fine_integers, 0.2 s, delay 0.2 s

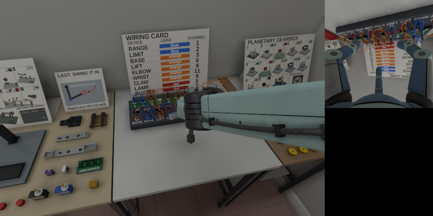R 438 26 189, 69 -18 -70, 56 74 36, 94, tips 0 -55 147, 48 28 147, -48 28 147. Base. Camera 63 195 598, 68 -13 -72, -19 -98 0
43776,2615,18890,9060,21652,1333,9421,0,-5530,14688,4752,2756,14700,-4773,2752,14673,0,0,0

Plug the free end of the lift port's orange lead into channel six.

42435,2996,20086,9068,21663,1336,9538,0,-5581,14685,4851,2821,14718,-4861,2810,14662,3,-4,0
